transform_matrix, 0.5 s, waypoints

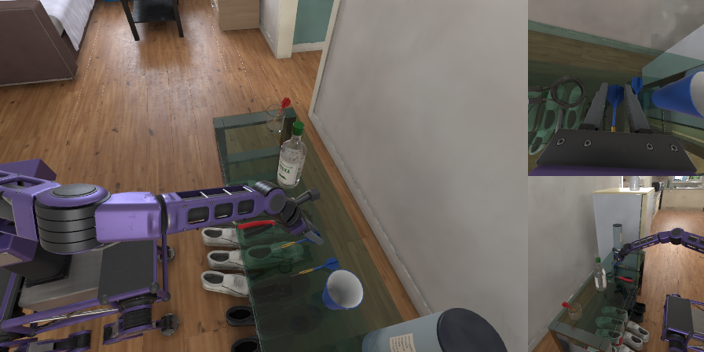R 805 -187 75, 60 -18 -78, -3 -98 20, 30. Camera 554 -433 753, 19 57 -80, 97 -25 4
matrix: 0.801 -0.030 0.598 0.805 0.099 -0.978 -0.182 -0.187 0.590 0.205 -0.781 0.075; gripper: 0.030

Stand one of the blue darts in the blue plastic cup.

matrix: 0.541 -0.445 0.714 0.791 -0.091 -0.874 -0.477 -0.253 0.836 0.193 -0.513 0.183; gripper: 0.018
